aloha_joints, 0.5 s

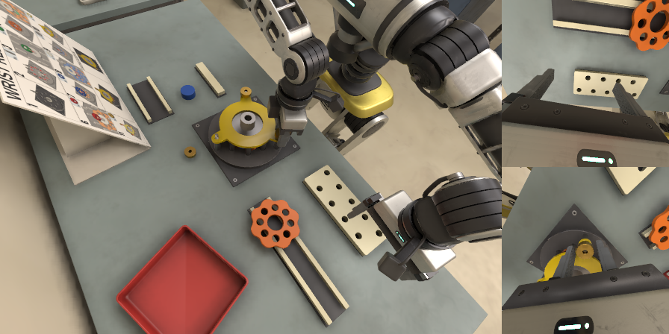R joints 112 -13 -108 94 -69 67 124, 291 132 83, 0 0 -100, 41 91 0, 40. L joints -34 70 51 125 -96 112 -160, 269 435 115, 0 0 -100, 0 -100 0, 110. Torso joints 365. Base. Camera 547 384 566, -27 -37 -89, -89 45 8
[-0.592, 1.215, 0.892, 2.180, -1.669, 1.955, -2.796, 1.00, 1.947, -0.233, -1.884, 1.641, -1.204, 1.168, 2.166, 0.36, 0.365, 0.000, 0.000, 0.000]

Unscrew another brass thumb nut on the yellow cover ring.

[-0.591, 1.215, 0.893, 2.180, -1.668, 1.956, -2.795, 1.00, 2.023, -0.259, -1.939, 1.641, -1.118, 1.096, 2.710, 0.36, 0.365, 0.000, 0.000, 0.000]
